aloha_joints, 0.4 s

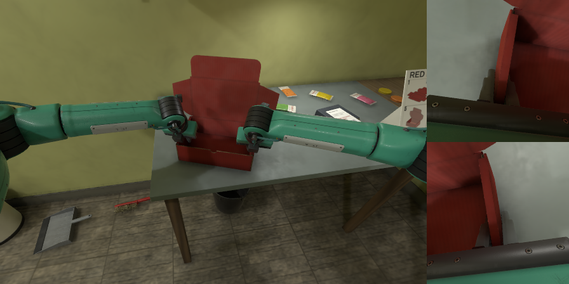R joints 83 29 -93 100 -124 81 -98, 655 -91 25, 46 -6 -89, -12 -99 1, 13. L joints 88 38 -99 99 -118 66 -117, 683 157 26, 46 -5 -89, -11 -99 0, 11. Torso joints 528. Base. Head 5 43. Camera 132 8 525, 73 6 -68, 8 -100 0
[1.533, 0.657, -1.720, 1.730, -2.058, 1.157, -2.049, 0.10, 1.456, 0.498, -1.625, 1.747, -2.166, 1.409, -1.702, 0.12, 0.528, 0.000, 0.000, 0.000, 0.083, 0.745]

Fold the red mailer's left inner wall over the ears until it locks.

[1.604, 0.666, -1.696, 1.752, -1.969, 1.216, -2.071, 0.55, 1.519, 0.498, -1.589, 1.763, -2.094, 1.470, -1.724, 0.56, 0.529, 0.000, 0.000, -0.001, 0.083, 0.745]
